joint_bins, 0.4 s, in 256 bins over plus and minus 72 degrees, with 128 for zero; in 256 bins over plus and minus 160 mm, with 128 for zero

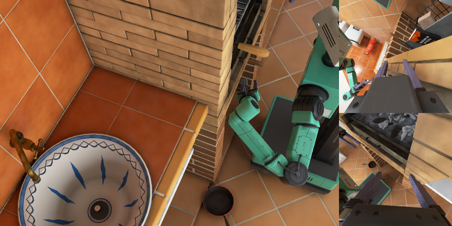R joints -34 81 91 109 -57 107 -4, 295 -275 899, 46 46 -76, 59 -80 -13, 80. L joints -34 68 45 131 -56 71 -25, 317 128 757, 20 -81 -56, 82 45 -35, 43. Torso joints 411. Camera 168 1006 2136, 26 -40 -88, -91 -41 -8

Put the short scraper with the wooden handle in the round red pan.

128 128 128 127 128 128 128 255 117 103 89 129 128 104 91 137 127
